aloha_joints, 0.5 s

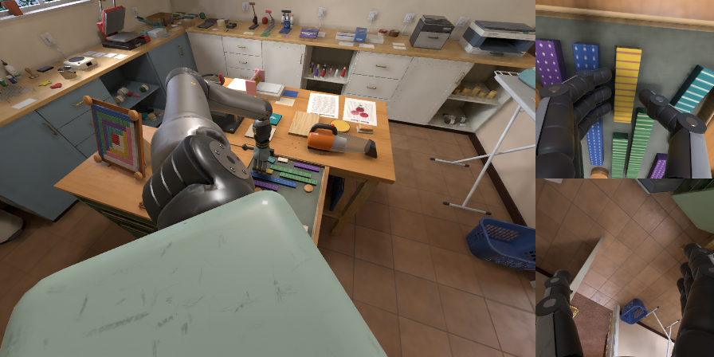R joints -3 135 20 123 -72 44 50, 390 -357 443, 0 0 -100, 0 100 0, 126, tips 0 -75 145, 23 74 147, 0 74 147, -23 74 147. L joints 37 87 -70 83 -59 3 -48, 333 629 28, -2 -3 -100, 69 72 -4, 32, tips 0 26 144, 23 -24 146, 0 -24 146, -23 -24 147. Torso joints 866. Base. Head 64 52. Camera 85 68 727, 27 55 -79, 90 -44 0
[0.644, 1.517, -1.216, 1.444, -1.024, 0.051, -0.842, 0.25, 0.000, 0.026, 0.144, 0.023, -0.024, 0.146, 0.000, -0.024, 0.146, -0.023, -0.024, 0.147, -0.054, 2.351, 0.353, 2.151, -1.257, 0.768, 0.875, 1.00, 0.000, -0.075, 0.145, 0.023, 0.074, 0.147, 0.000, 0.074, 0.147, -0.023, 0.074, 0.147, 0.866, 0.000, 0.000, 0.000, 1.113, 0.906]

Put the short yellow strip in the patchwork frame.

[0.634, 1.501, -1.222, 1.427, -1.006, 0.046, -0.845, 0.24, 0.000, 0.025, 0.145, 0.023, -0.024, 0.147, 0.000, -0.022, 0.146, -0.023, -0.022, 0.146, -0.055, 2.352, 0.354, 2.150, -1.257, 0.769, 0.876, 1.00, 0.000, -0.075, 0.145, 0.023, 0.074, 0.147, 0.000, 0.074, 0.147, -0.023, 0.074, 0.147, 0.866, 0.000, 0.000, 0.000, 1.112, 0.906]
